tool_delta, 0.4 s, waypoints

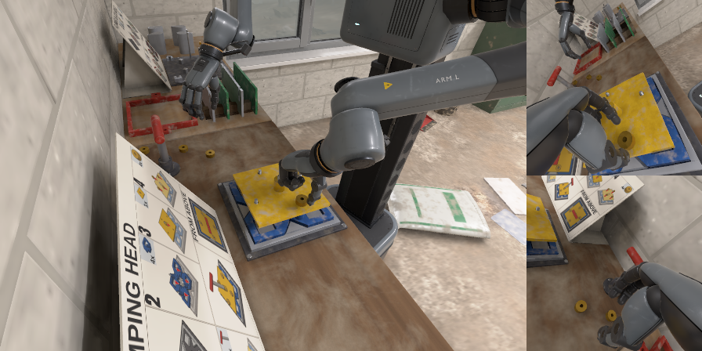R -153 410 743, 0 100 0, -55 0 -84, 45, tips 17 16 124, 26 78 125, 6 78 125, -15 78 121. L 92 438 444, 1 100 0, 63 -1 -77, 23, tips 17 -19 124, 26 -74 125, 6 -44 75, -13 -40 66. Camera 1324, 2 66 75, 100 -2 0

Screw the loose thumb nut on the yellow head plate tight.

R500500500499501500501t499499500i500501500m500500500r500500500 L500501500501499442501t500501500i500500500m500500500r500500500
